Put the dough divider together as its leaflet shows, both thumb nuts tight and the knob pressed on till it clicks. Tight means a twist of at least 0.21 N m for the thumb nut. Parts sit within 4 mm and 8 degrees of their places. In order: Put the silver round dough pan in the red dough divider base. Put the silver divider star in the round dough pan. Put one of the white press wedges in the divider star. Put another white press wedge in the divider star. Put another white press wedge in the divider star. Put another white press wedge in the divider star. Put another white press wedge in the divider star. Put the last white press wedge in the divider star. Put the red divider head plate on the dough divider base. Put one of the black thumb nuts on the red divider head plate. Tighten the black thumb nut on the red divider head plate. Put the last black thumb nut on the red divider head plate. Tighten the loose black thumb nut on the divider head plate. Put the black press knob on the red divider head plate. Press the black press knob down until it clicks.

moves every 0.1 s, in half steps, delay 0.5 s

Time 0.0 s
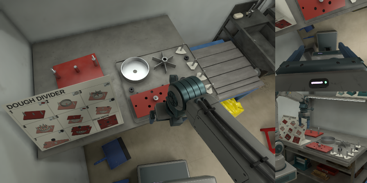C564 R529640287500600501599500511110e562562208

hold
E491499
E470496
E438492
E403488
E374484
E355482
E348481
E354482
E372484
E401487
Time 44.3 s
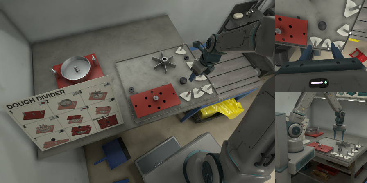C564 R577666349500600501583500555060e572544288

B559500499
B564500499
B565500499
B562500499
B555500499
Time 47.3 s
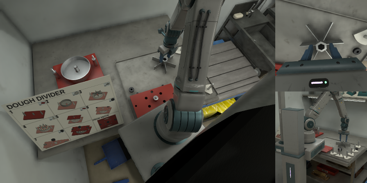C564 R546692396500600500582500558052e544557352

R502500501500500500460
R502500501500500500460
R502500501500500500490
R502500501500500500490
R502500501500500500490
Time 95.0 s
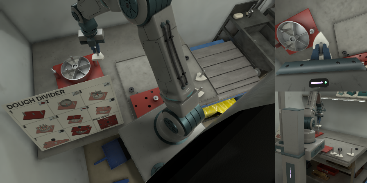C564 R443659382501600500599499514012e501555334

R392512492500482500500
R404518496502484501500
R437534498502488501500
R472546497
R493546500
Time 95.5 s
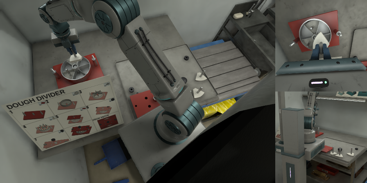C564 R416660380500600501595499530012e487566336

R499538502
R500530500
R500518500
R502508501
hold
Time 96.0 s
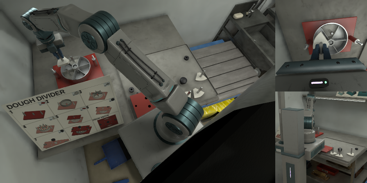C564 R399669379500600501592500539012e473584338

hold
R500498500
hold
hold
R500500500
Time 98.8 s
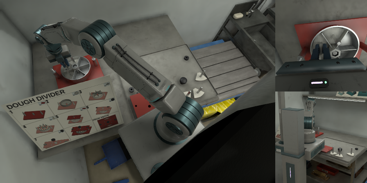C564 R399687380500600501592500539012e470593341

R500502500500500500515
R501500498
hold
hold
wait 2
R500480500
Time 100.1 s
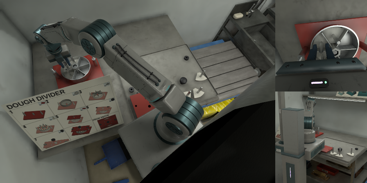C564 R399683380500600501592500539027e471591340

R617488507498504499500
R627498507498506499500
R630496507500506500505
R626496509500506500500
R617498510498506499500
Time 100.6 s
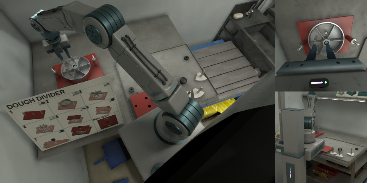C564 R411667381499600501593500537030e481575339

R614498510498506499500
R617496507498506499503
R619494504
R619496504501504498500
R618500503501506498500
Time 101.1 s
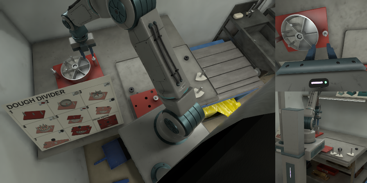C564 R439667382499600501594500533035e497560338

R619502501500506500500
R617502500498504499500
R617504500498504499500
R618502496500504500500
R622502491500504500500
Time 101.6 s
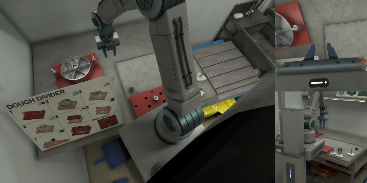C564 R472666383500600501596500528038e515548334

R621500485500504500500
R617504480498504499500
R619508481500504497500
R624510485501504498500
R623508489500504500500
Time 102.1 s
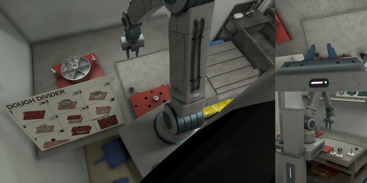C564 R502667382499600501597500525038e529543329

R619506491500504500500
R618506493498504499500
R617508490
R618508486500504500500
R616508482501504498500
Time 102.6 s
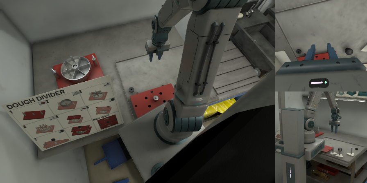C564 R533669378499600501598500522038e540540324

R616508484501504498500
R618508488498504499500
R623506489498504499500
R621504488500504500500
R614510488501504498500e561518505
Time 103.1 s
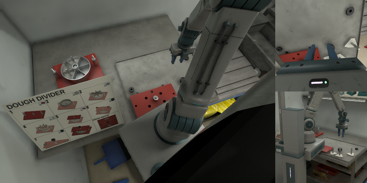C564 R563670375499600501598500518038e551540324

R598524488501502498497
R566542492
R531554495
R506560499
R498560499500502500500
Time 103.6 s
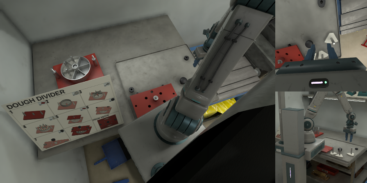C564 R593672371500600501599500515038e565544326

R498552499
R498540499500500500497
R499528502501500498497
R499518502
R500510500500500500500
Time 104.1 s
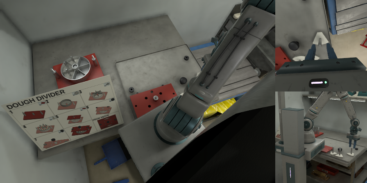C564 R601685370500600501599500515035e575551333

hold
hold
hold
hold
hold
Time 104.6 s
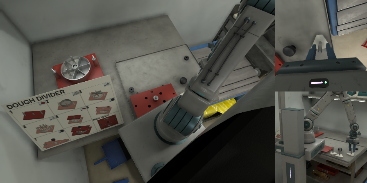C564 R601692370500600501599500514032e578555337

R496498502500500500493
R495500504500500500469
R495500504
hold
hold
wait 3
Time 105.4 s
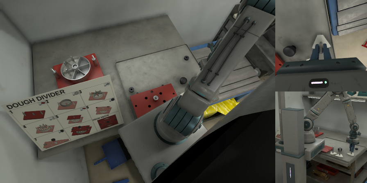C564 R601692370500600501599500514012e577555338

hold
R498478499
R500454497
R499428502
R498416503
R495406506
R485408504
R451430506
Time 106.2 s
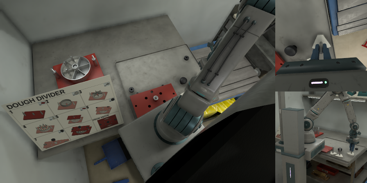C564 R600688371500600501599500514011e575552335

R413460510500498500500
R390482513498496499500
R389490512500496500500
R391492509499496502500
R392492507499496502500
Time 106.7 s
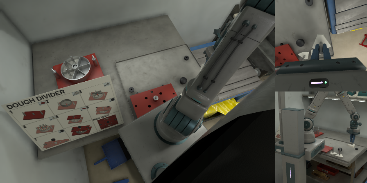C564 R598668371500600501599500514011e567544325

R386492510500496500500
R380492510500496500500
R380492513
R383492513499496502500
R383492513500496503500
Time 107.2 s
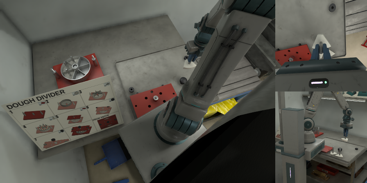C564 R571664374500600500598500517011e554539319

R382492514502496501500
R386494512502496501500
R390498510500496500500
R394496511499496502500
R393492513499496502500
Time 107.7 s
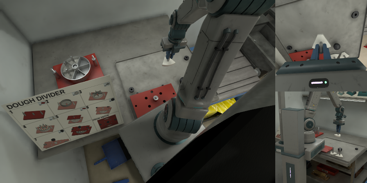C564 R542662377501600500598499521011e545538318

R390490510500496500500
R387490508500496500500
R388492504502496501500
R390492500502496501500
R388496496500494500500
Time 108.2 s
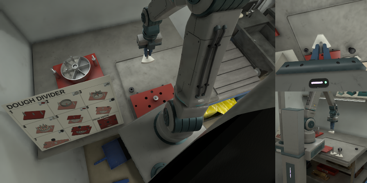C564 R511660381500600500597500524011e535540323

R382500492500494500500
R379502485499494502500e452524524
R379502475500494503500e450524520
R384500471502494501500
R388500469500494500500
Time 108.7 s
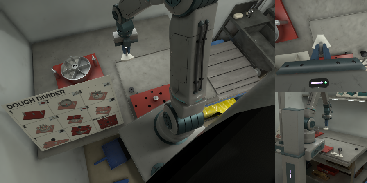C564 R485658382501600501596499527011e526542327

R389500468500492500500
R389502465500492500500
R389504465502492501500
R390508463500494503500
R399514468499494502500
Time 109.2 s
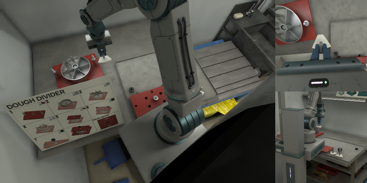C564 R452659376501600501595499533011e510550333

R414520471500494500500
R446536482
R477548490
R497548500
R503538502
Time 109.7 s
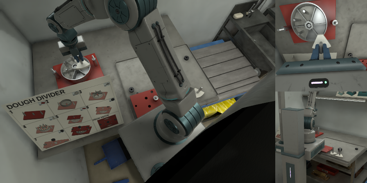C564 R424660368500600500592500539011e494559334

R502526501
R502518501
hold
R502502501
hold
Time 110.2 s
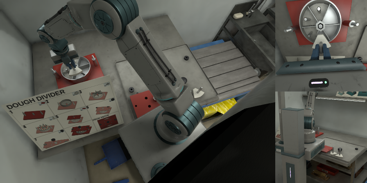C564 R417671365500600501592499540011e486566335

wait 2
R500500503
R500504503
R500508503
R500510503
R500512503
R502514501
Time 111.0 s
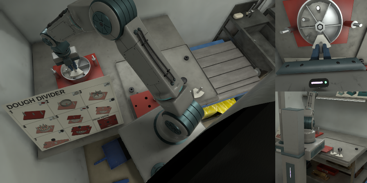C564 R417673366500600501592499540011e486567336

R502516501
R501514498
R501514498
R500514500
R500516500
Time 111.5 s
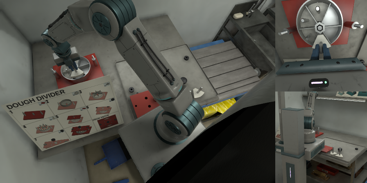C564 R417676366500600501592499540011e485568337

R500516500
R498518499
R498518499
R500520500
R502518501
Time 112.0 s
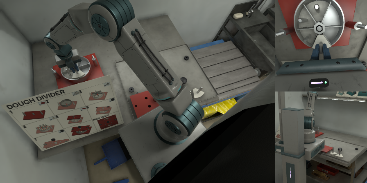C564 R418679366500600501592499540011e484570337

R502516501
R500514500
R500510500
R500506500
hold
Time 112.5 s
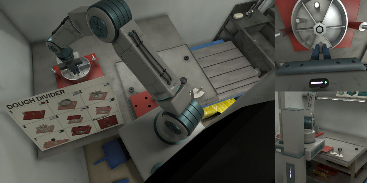C564 R417685366500600501592499540011e482573338

hold
R500502500500500500515
R502500501
hold
hold
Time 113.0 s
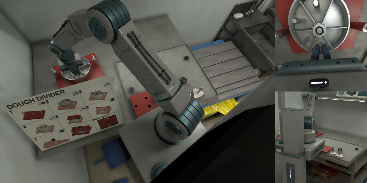C564 R417687366500600501592500540011e481574339

hold
R499482502
R499460502e517484500
R498436499
R503424500
R522424504500504500500
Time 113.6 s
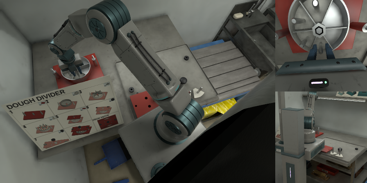C564 R418687366500600501592500540026e481574339

R548436513500510500504
R579462521498518499500
R600484527497522500505
R607498530500524500500
R606498532500524500500
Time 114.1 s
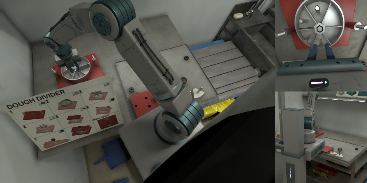C564 R418674367500600501592500540026e487566336

R602498534498524499500
R601500535498524499504
R608500533500524500500
R613498526500524500500
R617496517500522500500
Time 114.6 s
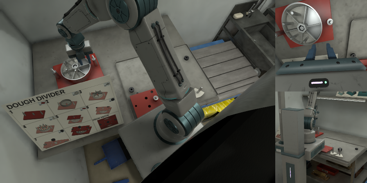C564 R440667372500600501597500524033e502555335

R618496508501520498500
R613498499501520498500
R610500492498520499503
R608502483498518499500
R608502476500516500500
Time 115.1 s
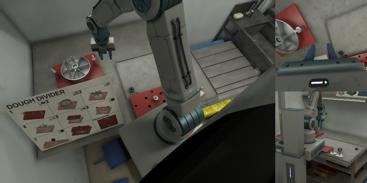C564 R467667380500600500600500503037e515548333

R608504466500514500500
R609506461500512500500
R606506462498512499500
R603506462498512499500
R599506461498514499500
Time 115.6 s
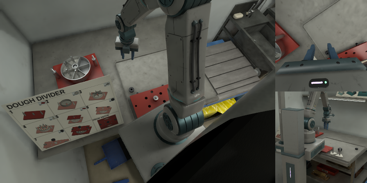C564 R495667378500600500599500486040e527542326

R600508460501514498497
R601508461501512498500
R602508464500512500500
R603508465498514499500
R605510463498514499500
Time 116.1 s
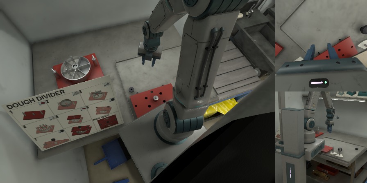C564 R522668368500600500597500475040e537538318

R605508463500512500500
R605506463500512500500
R603502462500514497500
R601500461500514497500
R601500461500512497500
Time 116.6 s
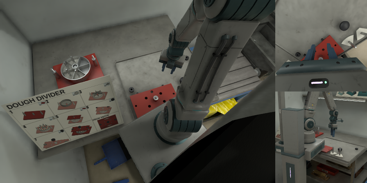C564 R548670359500600500593500464037e544536313

R601506465500512500500
R587520473500510500500
R567534480498508499497e553518532
R537544487498506499500
R515550494
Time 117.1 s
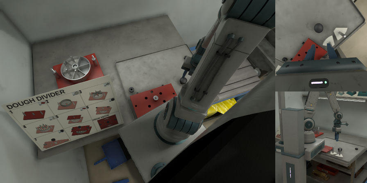C564 R571671350500600501589500454037e550536311

R503554500
R500554503
R499546502
R499538502
R500528500
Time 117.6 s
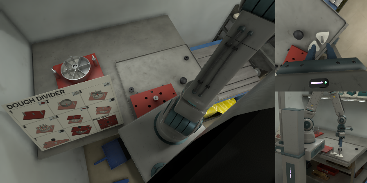C564 R590679343500600500585500447034e564541318

R500518500
R500508500
hold
hold
R500500500
